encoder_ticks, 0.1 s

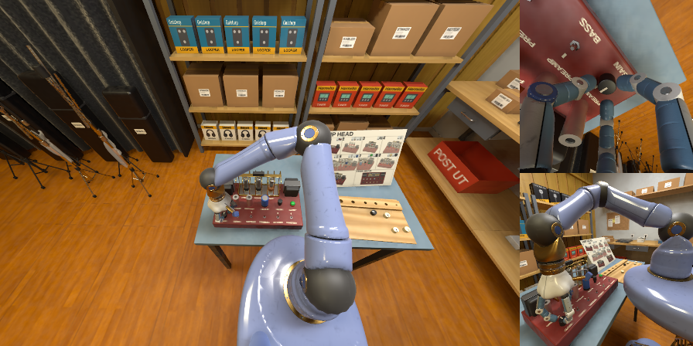R joints 3 60 69 115 -69 60 -9, 341 308 93, 0 1 -100, -34 94 1, 28, tips 0 -22 146, 19 11 146, -19 12 146. Torso joints 597. Base. Head 0 52. Camera 15 152 794, 61 0 -79, 0 -100 0
2084,2732,2832,3360,1264,2730,1942,28,0,-22,146,19,11,146,-19,12,146,597,0,0,2048,2049,2641

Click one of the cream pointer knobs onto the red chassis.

2139,2685,2868,3393,1309,2734,1956,35,0,-26,146,22,12,146,-22,13,147,597,0,0,2048,2048,2641
